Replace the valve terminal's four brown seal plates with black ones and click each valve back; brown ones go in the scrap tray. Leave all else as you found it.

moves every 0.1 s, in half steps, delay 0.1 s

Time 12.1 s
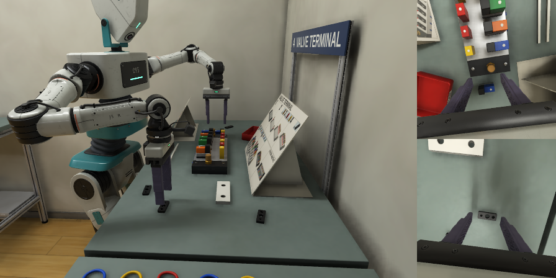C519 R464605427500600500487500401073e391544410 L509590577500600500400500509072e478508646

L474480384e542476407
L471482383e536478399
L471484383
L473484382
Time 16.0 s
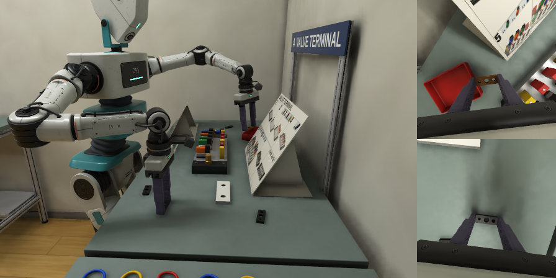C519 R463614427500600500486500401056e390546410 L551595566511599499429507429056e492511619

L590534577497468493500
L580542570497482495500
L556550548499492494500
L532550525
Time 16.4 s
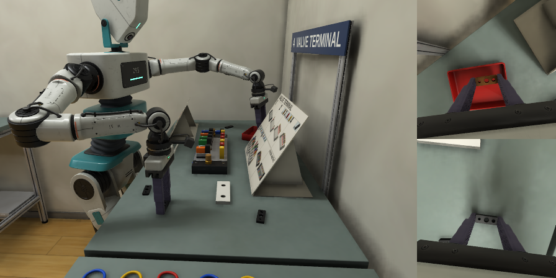C519 R464614427500600500486500401056e390546410 L571602584515599498451506413056e494521616

L515538508
L505524497499502498517
L501512497
hold
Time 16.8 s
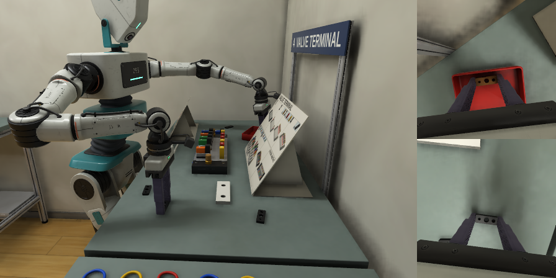C519 R464614427500600500486500401056e390546410 L575611587517599498451507413056e495527613

hold
hold
hold
R502478504 L494478501
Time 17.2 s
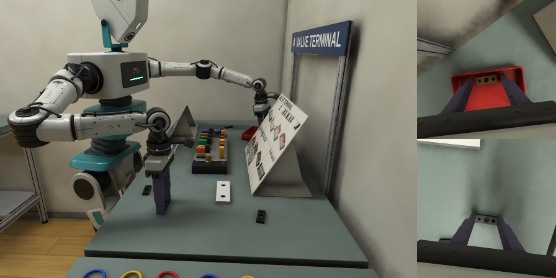C519 R464614427500600500486500401056e390546410 L575611587517598498451507413073e495528613

R503456512500502500500 L481458502501500502500
R512450539500512500500 L452454505502508504500e486444553
R524456568500524500500 L420462509503520507500e475440574
R531460589499542503500 L404472512506540508500e470458581
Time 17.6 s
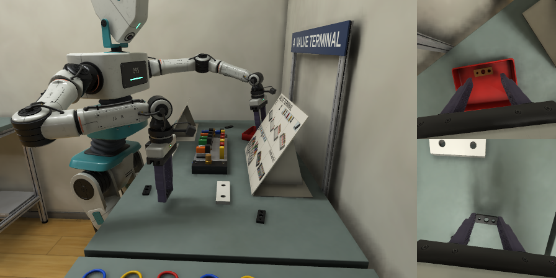C519 R466606433500600500480500402056e393545410 L567603588516599499447507416073e493520620

R535464601501556502500e582518523 L401482512509558509500
R537470606500562500500e584498522 L399488511509566509500
R537470606500566500500e588482527 L399490511507570510500
R536470609502566499500e587468529 L400492512505570511500
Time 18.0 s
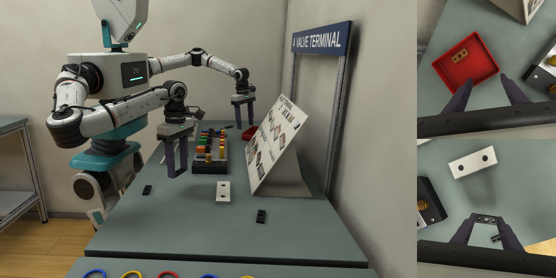C519 R474598455500600499441499419056e410548415 L545599590510599499416508447073e485513637

R536472609502564499500e589462537 L400494512505568511500
R537472606502564499500e589460546 L399496511505566511500
R537472606502566499500e586456554 L403496511504560509500
R537472606502566499500e581464563 L422502508502540508500
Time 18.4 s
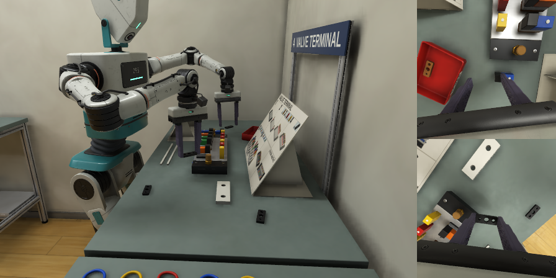C519 R482591479500600500409500458056e430540423 L523598593504600500400504495073e477512649

R537474606502564499500e578476576 L446506508502518508500
R538484608502554499500 L473506504501506506500
R536498604502542499500
R530520586501524497500 L498500501
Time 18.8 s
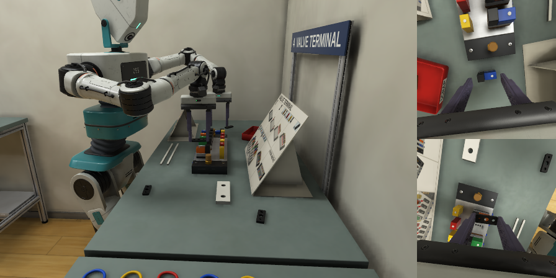C519 R490587503499600500400499501056e448534440 L513598594500600500400500508073e473513654

R520538561501508497500
R511544532502502499500
R506540513
R504524503
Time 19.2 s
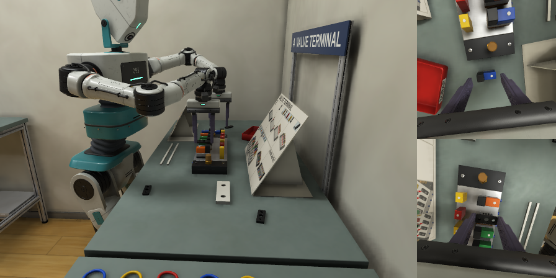C519 R494595515500600500400500508056e454538452 L513598594500600500400500508073e473513654

R500508500
hold
hold
R499506498
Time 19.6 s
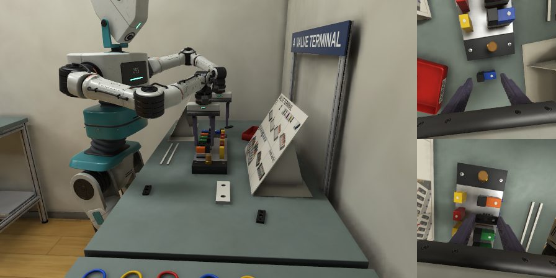C519 R494597515500600500400500508056e454539452 L513598594500600500400500508073e473513654

R499514498
R500514500
R500512500
R500516500
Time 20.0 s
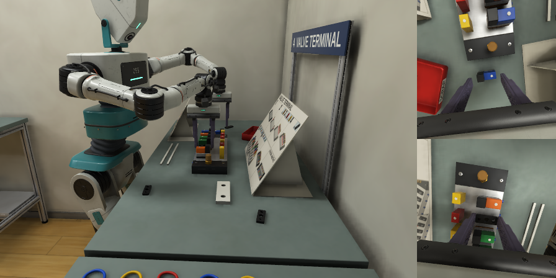C519 R494599515500600500400500508056e454541452 L513598594500600500400500508073e473513654

R500520500
R500520500
R500520500
R500518500
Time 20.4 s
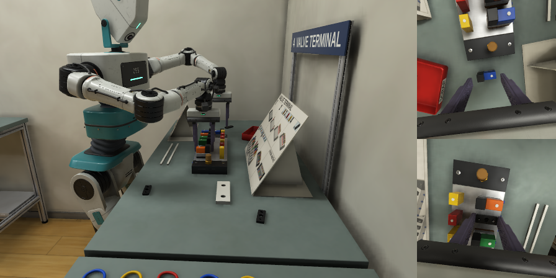C519 R494604515500600500400500508056e453543452 L513598594500600500400500508073e473513654

R500512500
R500506500
hold
hold
R500502500500500500517
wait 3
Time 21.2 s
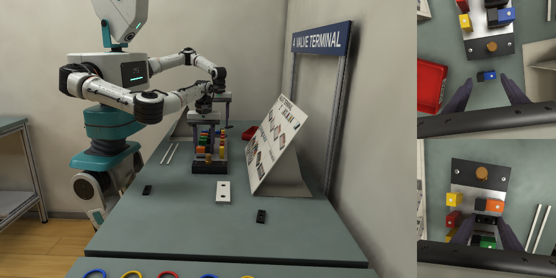C519 R494606515500600500400500508056e453544452 L513598594500600500400500508073e473513654

hold
hold
R500482500 L500516500
R499452498 L498544501
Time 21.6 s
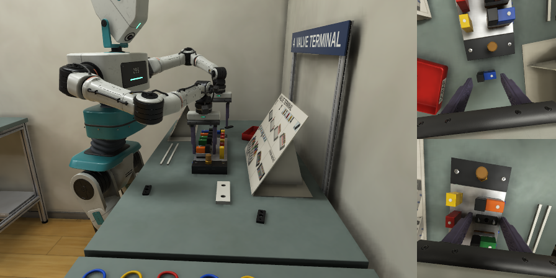C519 R494606515500600500400500508073e453544452 L513598594500600500400500508073e473513654

R497428493 L498560501500498500500
R488416484e502452486 L500560500
R477432471500512500500e493450470 L500546500
R468466460500532500500e479462455 L500526500e504518498
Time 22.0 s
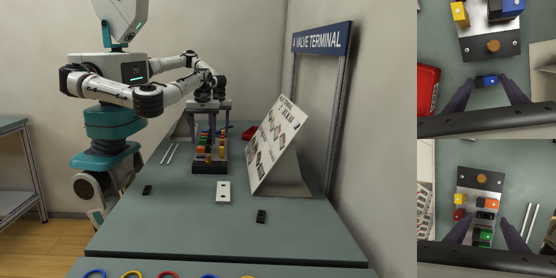C519 R493592513500600500400500508073e454537450 L513610594499600500400499507073e475516653

R462496454501552502500e471484452 L500512500499500498473e499516503
R465508455501568502500
R465514455499574503500 L500502500
R465514455498576501500
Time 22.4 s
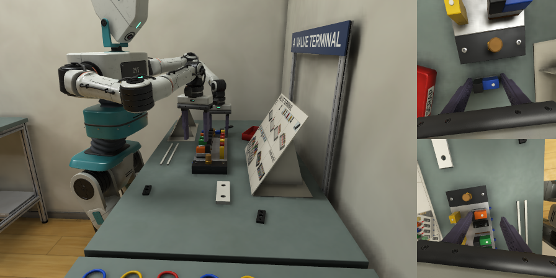C519 R485588504501600501410500544073e447533439 L513614594500600500400500508073e475519653

R466514456500576500500
R466512456501576502500
R465512455501576502500
R465514455500576500500
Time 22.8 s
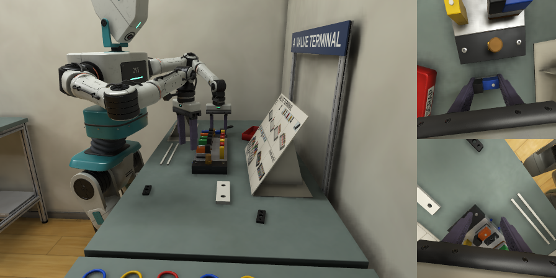C519 R478591494501600500450500586073e439536430 L513614594500600500400500507056e475519653

R458516445500564500500e444502458
R446522428499544503500e424502448
R435526416501524502500e399500442
R430526409
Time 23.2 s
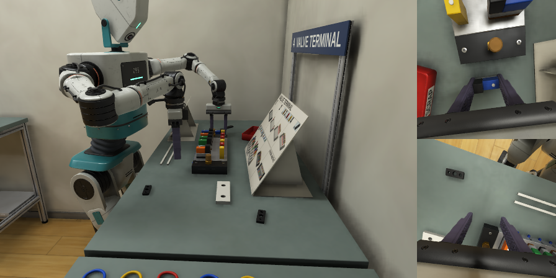C519 R468595481501600500495500600073e425537419 L513614594500600500400500507056e475519653

R427526406
R428528408498500501500
R438528421
R455528444
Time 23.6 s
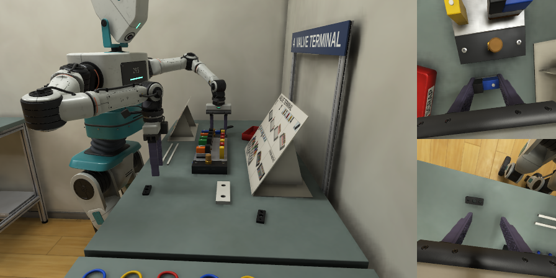C519 R452601460501600500499500600073e396535409 L513614594500600500400500507056e475519653

R476520467
R491510486
hold
R500500500
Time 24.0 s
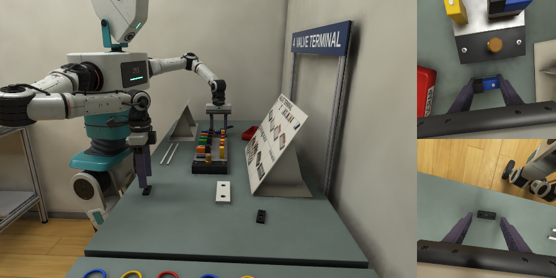C519 R446605452501600500499500600073e384533408 L513614594500600500400500507056e475519653

hold
L499482498
L498452496
L495426485
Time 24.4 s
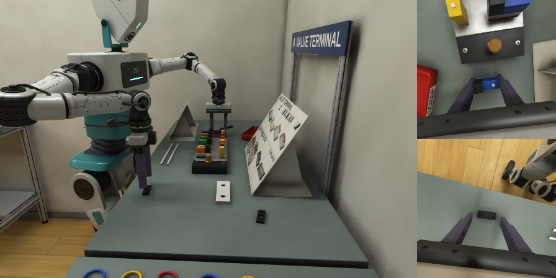C519 R446605452500600500499500600073e385533408 L513611594500600500400500507056e475519653

L493414466
L487418440e520460468
L479434415e536460445
L475452397e543464428
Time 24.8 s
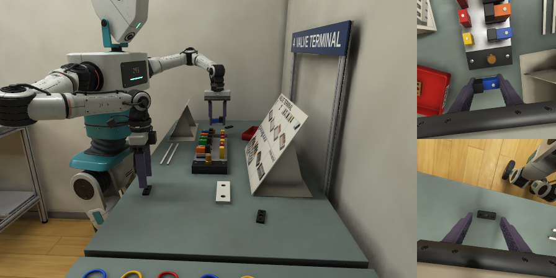C519 R446605452501600500499500600073e385533408 L511593584500600500400500507056e476512651

L473470387e546470416
L473482382e545476408
L472486380e539480401
L472488380e532486396
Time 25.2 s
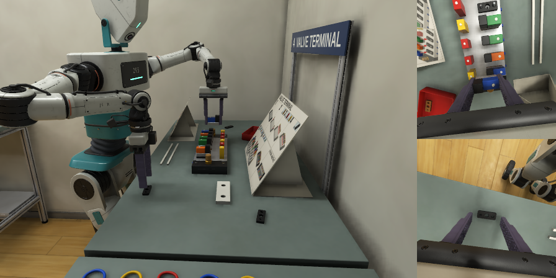C519 R446605452500600500499500600073e385533408 L505587558500600501400500507056e486505632

L472490380e524490393
L472494380498502501500e516494390
L473502382e509500389
L474520395
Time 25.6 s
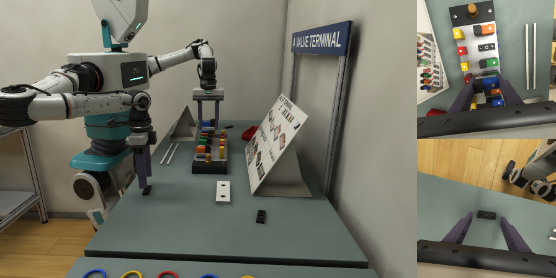C519 R446605452500600500499500600073e385533408 L498585532499600501400499508056e492503608

L479542415
L489552443
L496550473
L499536494
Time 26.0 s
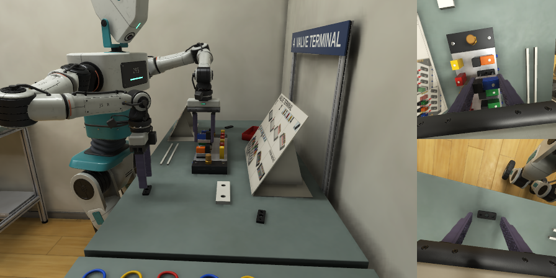C519 R446605452500600500499500600073e385533408 L494594515499600501400499508056e492508588

hold
hold
hold
hold
L502506499
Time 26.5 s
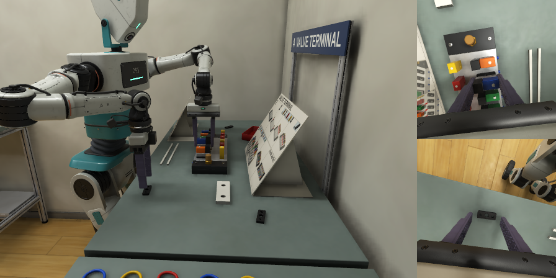C519 R446605452501600500499500600073e385533408 L494598515499600500400499508056e493510587

L502514499
L500518500
L500518500
L500518500
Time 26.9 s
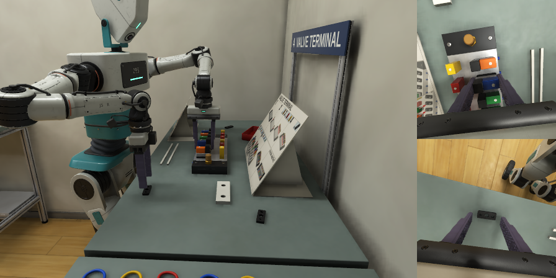C519 R446605452500600500499500600073e385533408 L494601515499600500400499508056e493511587

L500520500
L500514500
hold
L500504500500500500500
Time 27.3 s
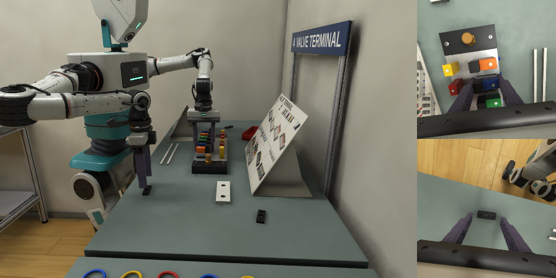C519 R446605452501600500499500600073e385533408 L494603515500600500400500508056e493513587

L500500500
L500498500
L500496500
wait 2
L502496499500500500516
hold
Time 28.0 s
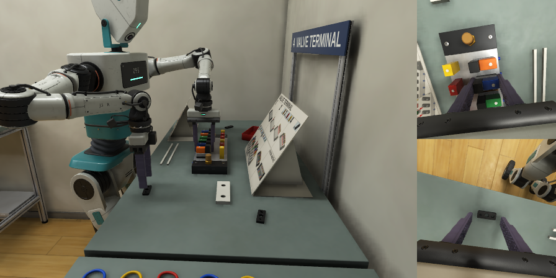C519 R446605452500600500499500600073e385533408 L494603515500600500400500508056e493513587

hold
L500496500
hold
hold
L498486501
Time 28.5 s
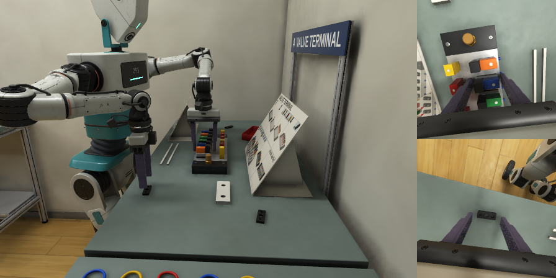C519 R446605452501600500499500600073e385533408 L494603515500600500400500508072e493513587

L500458500
L501440506
L501438515
L502460532
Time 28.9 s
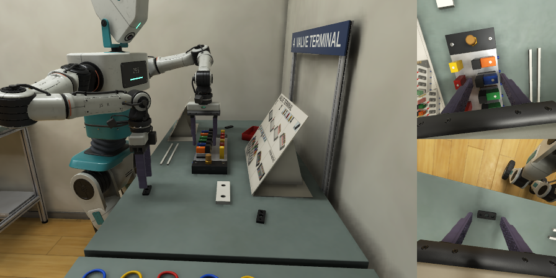C519 R446605452500600500499500600073e385533408 L494595515500600500400500508072e492509588

L504492549e501484548
L504520549
L502540532
L501550515
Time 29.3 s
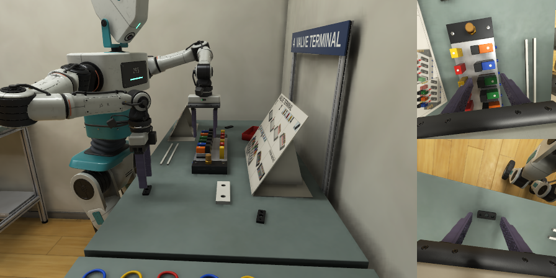C519 R446605452501600500499500600073e385533408 L495591524500600500400500508072e493505597

L501550506
L501538502
L500522500
L499510498
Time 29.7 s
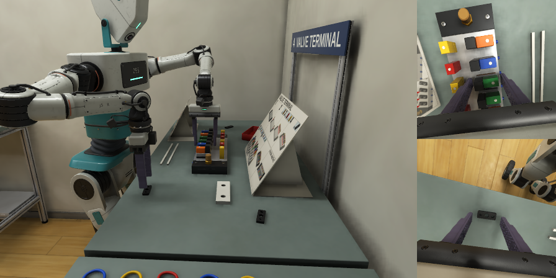C519 R446605452500600500499500600073e385533408 L495602527500600500400500508072e494510598

hold
hold
L500500500500500500473
hold
hold
